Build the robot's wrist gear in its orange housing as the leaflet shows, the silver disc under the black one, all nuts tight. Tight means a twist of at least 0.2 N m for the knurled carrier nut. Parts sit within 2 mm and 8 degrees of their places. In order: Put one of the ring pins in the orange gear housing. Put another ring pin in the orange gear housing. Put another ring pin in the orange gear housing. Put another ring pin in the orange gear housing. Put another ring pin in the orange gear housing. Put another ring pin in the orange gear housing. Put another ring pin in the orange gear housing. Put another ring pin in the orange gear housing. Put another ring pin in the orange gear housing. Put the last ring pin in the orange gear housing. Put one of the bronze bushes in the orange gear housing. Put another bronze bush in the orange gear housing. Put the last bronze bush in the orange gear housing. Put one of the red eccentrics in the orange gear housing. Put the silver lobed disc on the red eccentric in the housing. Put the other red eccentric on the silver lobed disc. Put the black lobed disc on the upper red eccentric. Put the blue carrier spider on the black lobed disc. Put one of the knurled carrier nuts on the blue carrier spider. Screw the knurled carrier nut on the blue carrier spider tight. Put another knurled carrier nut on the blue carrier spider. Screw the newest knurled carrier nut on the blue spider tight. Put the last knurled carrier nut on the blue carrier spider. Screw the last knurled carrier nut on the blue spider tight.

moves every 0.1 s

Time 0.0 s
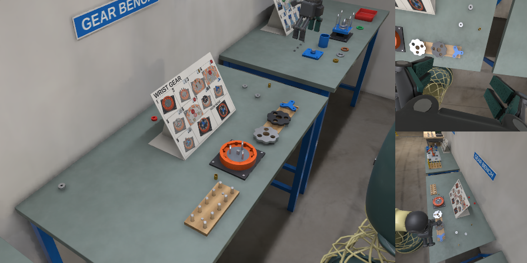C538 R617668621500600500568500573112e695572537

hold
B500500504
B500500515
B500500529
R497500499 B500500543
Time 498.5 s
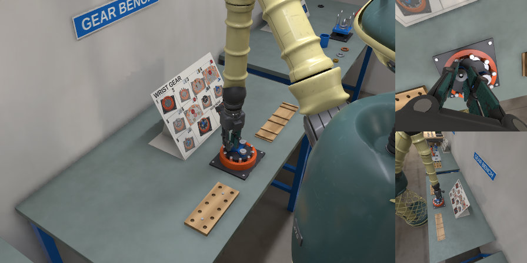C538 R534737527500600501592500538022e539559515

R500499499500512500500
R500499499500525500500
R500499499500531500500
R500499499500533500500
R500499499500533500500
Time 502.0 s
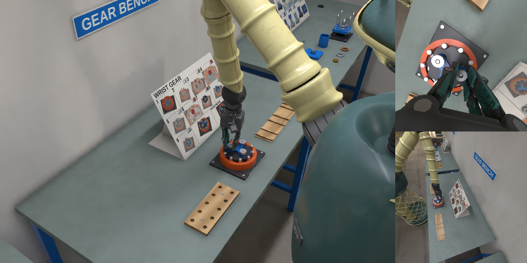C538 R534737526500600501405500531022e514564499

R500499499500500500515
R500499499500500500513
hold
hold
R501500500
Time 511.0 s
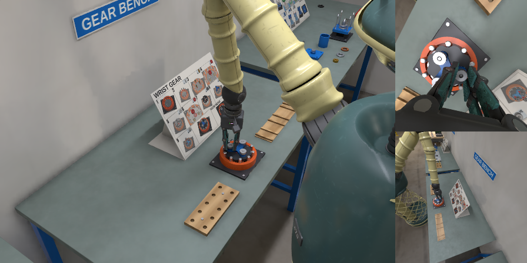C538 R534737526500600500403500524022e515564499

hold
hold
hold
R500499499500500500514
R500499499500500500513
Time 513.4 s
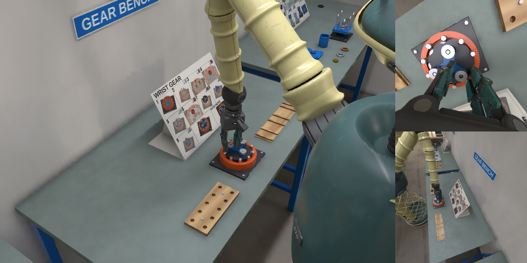C538 R534737526500600500404500472035e519563502

R500499500500469500500
R500500499501469500500
R500500499501470500500
R501499499500470500500
R500499500500469500500
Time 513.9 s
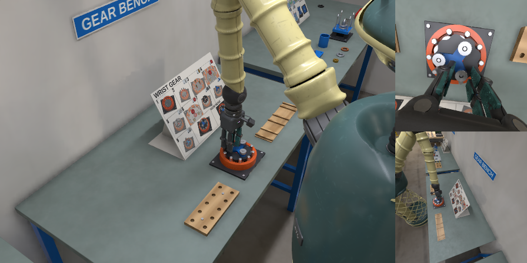C538 R535737527500600501435500424035e525561506

R499500499500469500500
R500500499500470500500
R501500500500470500500
R500499500500469499500
R500499499500469499500
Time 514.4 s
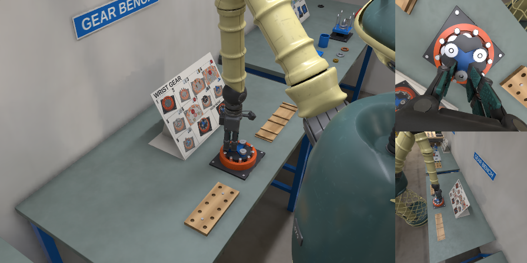C538 R534737527500600500488500401035e528561508

R500500499500470500500
R501500500500470501500
R501500500500470500500
R499499499500470500500
R498499498500470500500
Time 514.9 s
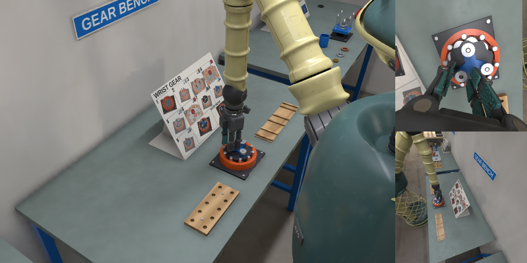C538 R534737527499600500544500410035e537560514

R500499498501470500500
R502500499501470500500
R501500500500470500500
R500500500500470499500
R500499500500470499500
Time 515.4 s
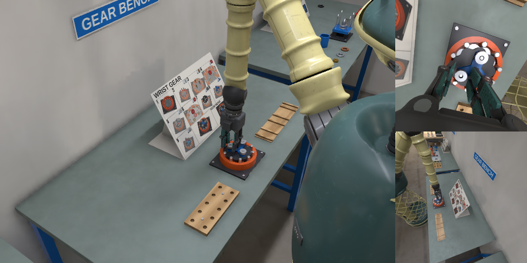C538 R534738527500600500586500449035e539560515

R501499500500477500500
R501499500500489500500
R500500499
hold
hold
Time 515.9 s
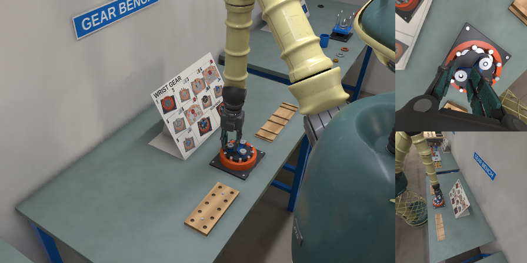C538 R534737527500600500595500469035e539560515

hold
hold
hold
hold
R500499500500500500465
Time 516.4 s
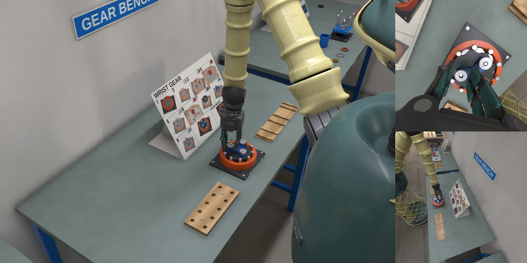C538 R534737527500600500595500469035e539560515

hold
hold
hold
hold
hold
hold
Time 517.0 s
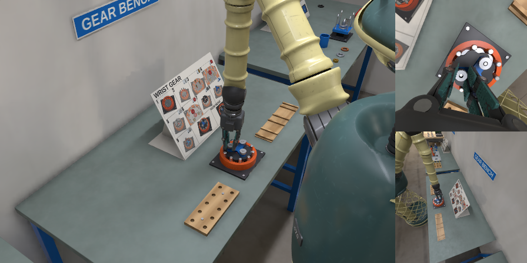C538 R534737527500600500595500469022e538560515

hold
hold
hold
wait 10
R500500500500508501500
R500500499500521501500
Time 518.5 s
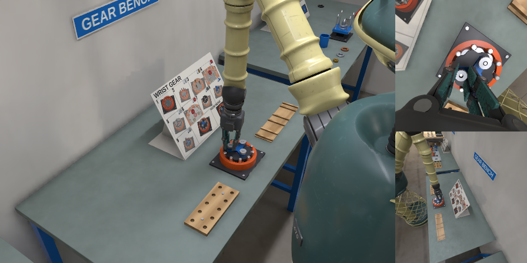C538 R534737527500600500593500464022e538560515

R500500499500530500500
R500500499500534500500
R500500499500534500500
R500500499500533500500
R500500500500534500500
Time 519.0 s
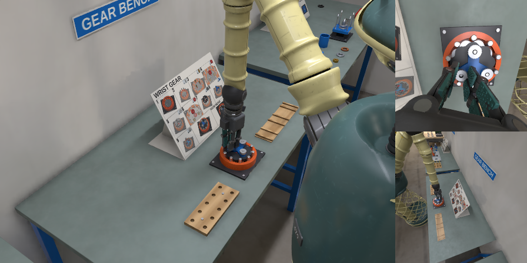C538 R534737527500600500556500417022e536560514

R500500500500534500500
R500499500501534500500
R500499500501535500500
R500499500500536500500
R500499499500537500500
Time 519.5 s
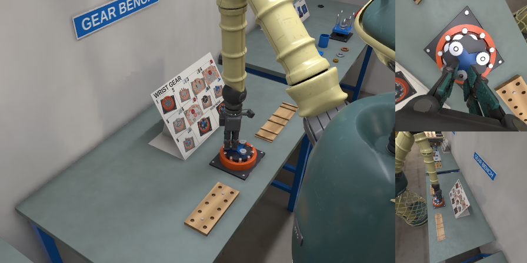C538 R534737527500600500492500400022e528561508

R499499499501538500500
R499499499500539500500
R500499499500539500500
R500499499501539500500
R500499499500539500500
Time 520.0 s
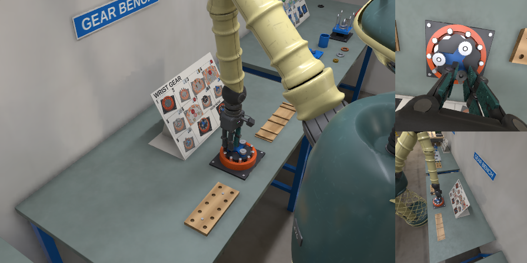C538 R534737527500600501427500432022e521562503

R500499500500539500500
R500499500500539500500
R500499500500539500500
R500499499500539500500
R500499499500539500500
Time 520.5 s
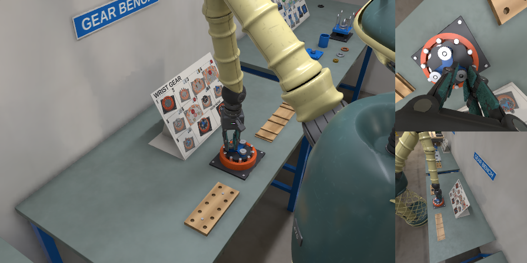C538 R534737526500600500400500499022e515564500

R500499499500534500500
R500499499500520500500
hold
hold
R500499499500500500514
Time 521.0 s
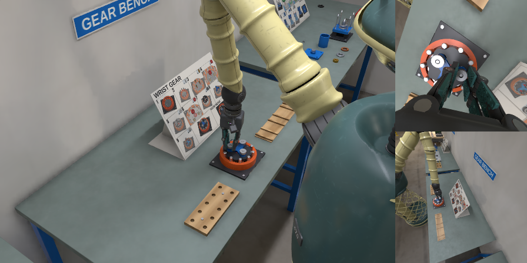C538 R534737526500600500405500531022e513564498

R500499499500500500513
hold
hold
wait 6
R500500500
hold
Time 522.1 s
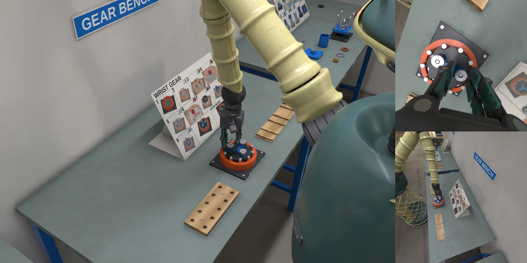C538 R534737526500600500405500531035e513564498

hold
hold
R501500499500491500500
R501500499500478500500
R500499500500471500500
R500499500500469500500
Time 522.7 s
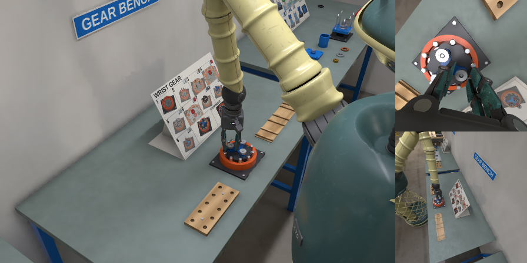C538 R534737527500600500400500499035e515564500

R500499499500470500500
R500500499500470500500
R500500500501470500500
R500500500501469500500
R501499499500469500500
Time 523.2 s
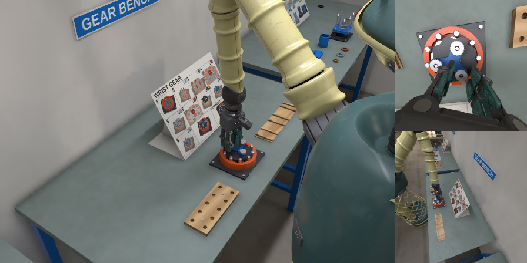C538 R535737527500600501418500443035e522562505

R500499499500470500500
R500500499500470500500
R501500500500470500500
R500499500500470500500
R500499499500470499500
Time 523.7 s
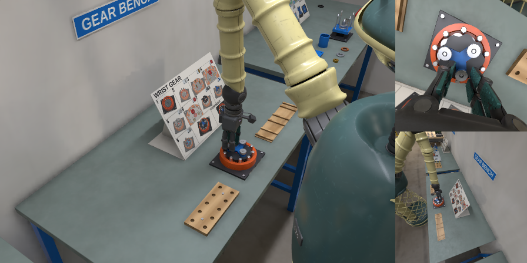C538 R534737527500600501462500408035e527561508

R500500499500469499500
R500500500500470500500
R500500500500470501500
R501500500500470500500
R500499499500469500500
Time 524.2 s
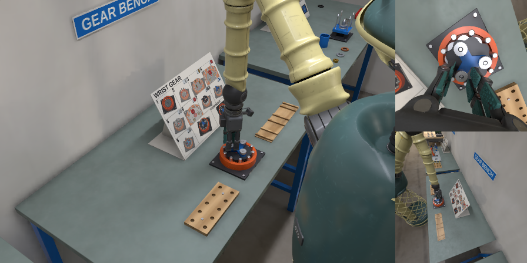C538 R535737527500600500519501402035e537560514

R499499498501470500500
R500499499501470500500
R502500500500470500500
R500500500500470499500
R499500499500470499500
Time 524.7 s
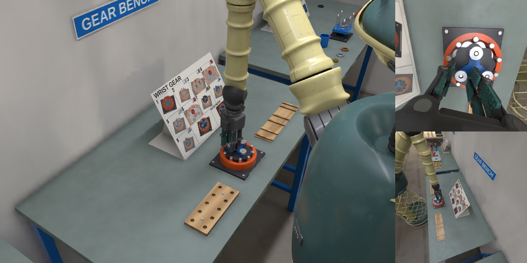C538 R534737527500600501570501428035e540560516

R499499498500470500500
R500499499500470500500
R501499499500470500500
R500500499500479500500
hold
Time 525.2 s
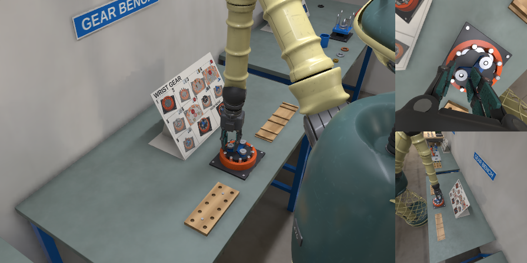C538 R534737526499600500595501469035e540560516

R501500500500499500500
hold
hold
R500499500
hold
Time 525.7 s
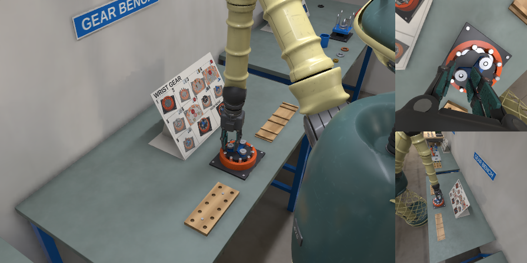C538 R534737527499600500595501469035e540560516

hold
R500500499500500500465
hold
hold
hold
hold
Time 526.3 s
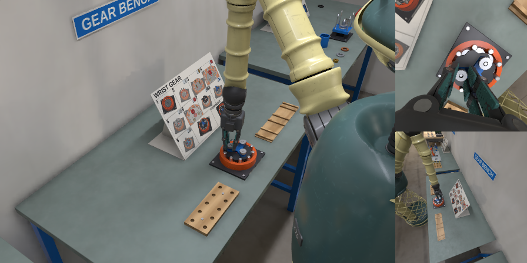C538 R534737527499600500595501469022e540560516

hold
hold
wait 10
R500499499500504500500
R500499499500517500500
R500499499500529500500
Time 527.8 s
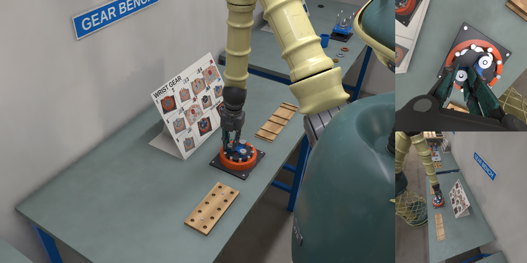C538 R534737527499600501591501458022e540560516

R500499499500533500500
R500499499500534500500
R500499500500534500500
R500499500500533500500
R500499500500533500500
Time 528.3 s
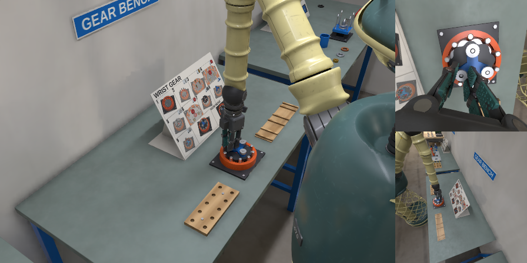C538 R534737527500600501548501413022e539560515

R500499499500534500500
R500499499500534500500
R500499499500533501500
R500499499500534500500
R501499500500537500500
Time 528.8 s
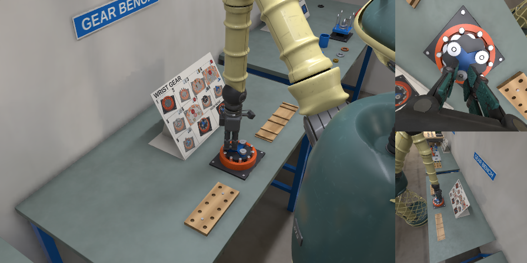C538 R534738527500600500485500401022e534560512

R499499499500539500500
R499499498500539500500
R499499498500539500500
R499499498500539500500
R500499498500539500500
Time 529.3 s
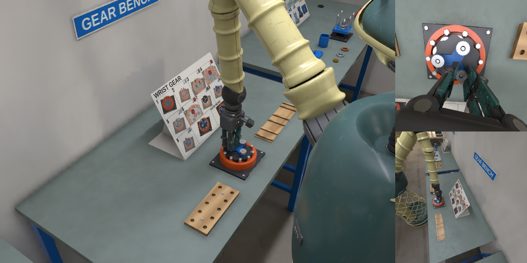C538 R534738527500600501422500437022e522562504

R500499498500539500500
R501499499500539500500
R501499499500539500500
R501499499500539500500
R500499499500538500500
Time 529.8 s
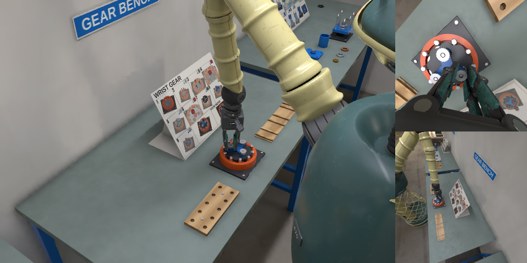C538 R534738526500600500400500507022e516564500

R500499499500527500500
R500499499500511500500
hold
hold
R500499499500500500515
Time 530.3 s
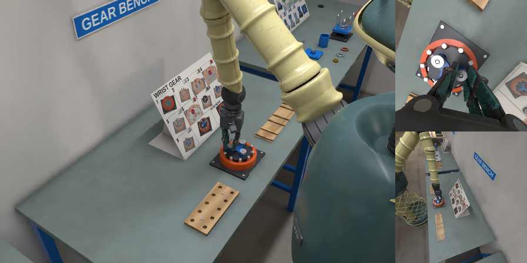C538 R534738526501600500405500531022e514564499

R500499499500500500513
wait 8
R500500500
hold
hold
hold
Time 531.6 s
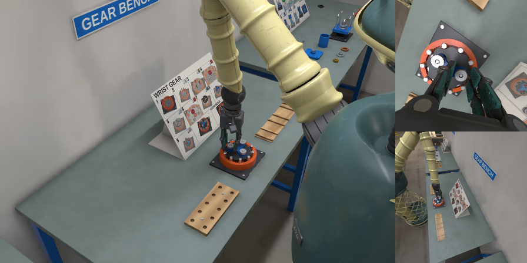C538 R534738526501600500405500531035e514564499

R501499499500496500500
R501499499500485500500
R500500500500474500500
R500500500500470500500
R500500499500470500500
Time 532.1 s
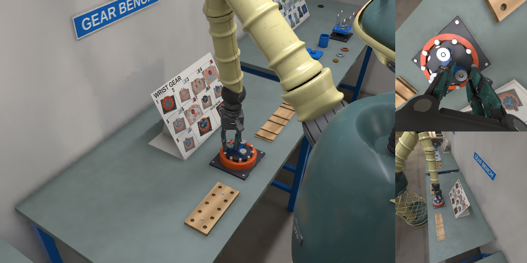C538 R534738527500600500400500492035e517563501

R500500499500470500500
R500499499500470500500
R501499499500469500500
R501500500501469500500
R500500500500470500500
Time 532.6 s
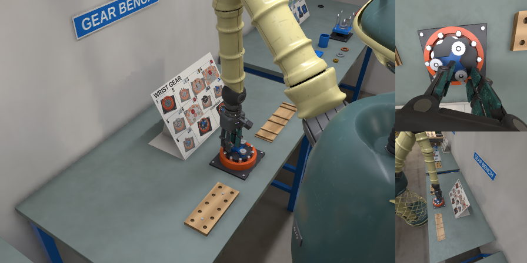C538 R534738526500600501421501439035e527561508

R501499499500470500500
R499499499500469500500
R500500499500469500500
R500500499501470500500
R499499499500470500500
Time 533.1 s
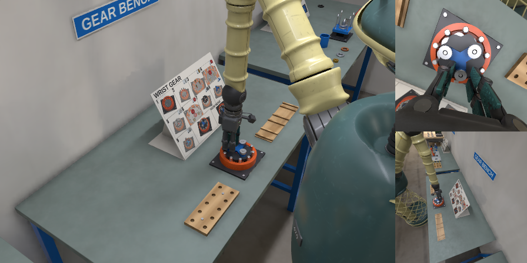C538 R534738526499600501467501406035e540560516

R501499500500470500500
R499500499501470499500
R500500498500470500500
R501499500500469500500
R500499500500470500500
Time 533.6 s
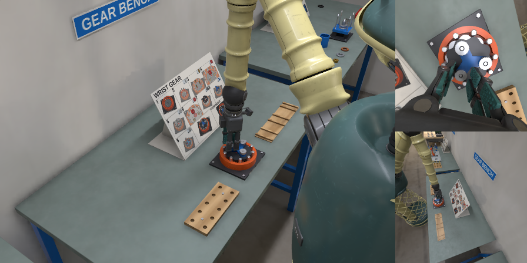C538 R534737527499600501525501403035e540560516

R500500499500470500500
R500500500500470500500
R500499500500470500500
R500499500500470499500
R500500499501470499500
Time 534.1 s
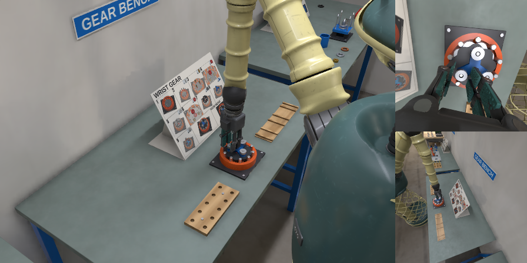C538 R534738527500600501574501433035e540560516

R500500499500470500500
R500499500500470500500
R501499500500474500500
R500500499500485500500
hold
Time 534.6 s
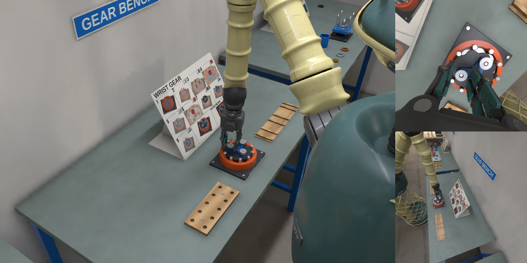C538 R534738527499600500595501469035e541560517

hold
R501499500500500500500
hold
hold
hold
R500500499500500500465
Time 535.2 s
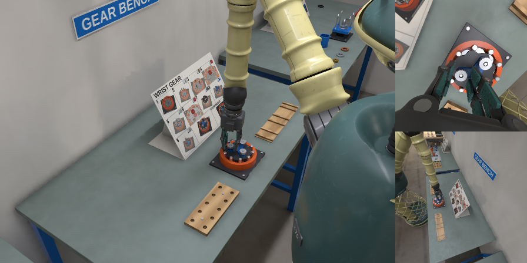C538 R534737527499600500595501469035e541560517

hold
hold
hold
hold
hold
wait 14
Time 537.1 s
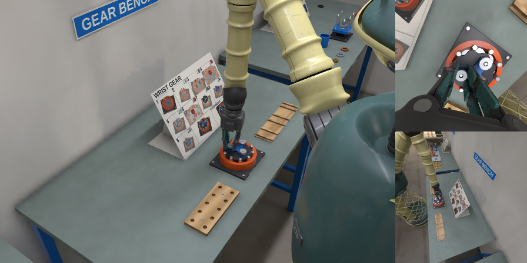C538 R534738527499600500595501469022e541560517

R500499500500504500500
R500499500500517500500
R500499500500528500500
R500499500500532500500
R500499500500533500500
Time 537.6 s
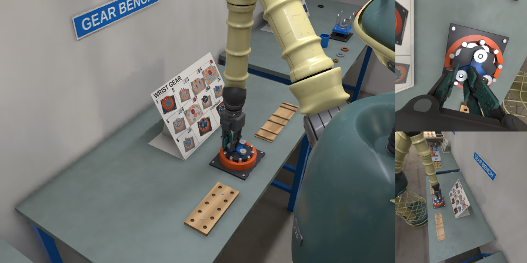C538 R534738527499600501574501433022e540560516

R500499500500533500500
R500499499500533500500
R500499499500532500500
R500499499500532500500
R500499499500533500500
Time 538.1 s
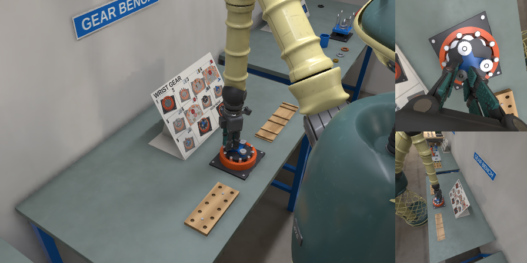C538 R534738527500600501521501402022e539560516

R500499499500533500500
R500499499500532500500
R500499499500532500500
R500499499500533500500
R500499499500533500500
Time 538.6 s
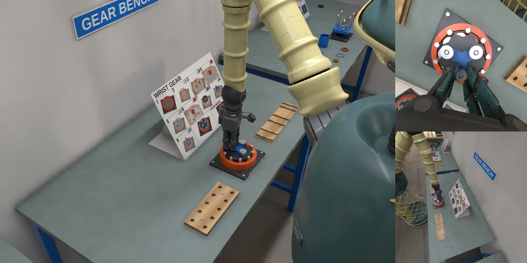C538 R534738527500600501460501409022e536560513

R500499499500535500500
R500499499500537500500
R500499499500538500500
R500499499501539500500
R500499499501539500500
